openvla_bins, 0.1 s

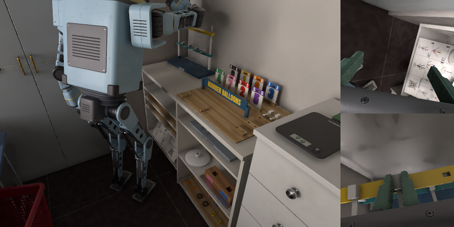R 141 -641 1598, 61 38 69, 54 44 -72, 15. L -507 72 1732, 47 45 76, 71 -71 -2, 110. Base. Camera 1435, -3 -84 -55

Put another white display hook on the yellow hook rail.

129 130 129 128 128 128 0 128 128 128 128 128 128 255 128 128 128
